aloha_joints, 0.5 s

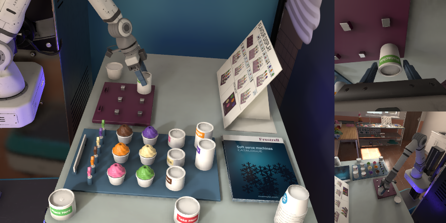R joints -9 24 123 -36 11 51, 581 54 77, 42 -5 -91, 14 99 1, 67. Torso joints 501. Camera 495 -1275 853, 11 81 -57, 99 -10 6
[-0.152, 0.426, 2.141, -0.635, 0.192, 0.894, 0.61, 0.501]

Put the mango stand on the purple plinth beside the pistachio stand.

[-0.151, 0.384, 2.130, -0.501, 0.236, 0.757, 0.61, 0.501]
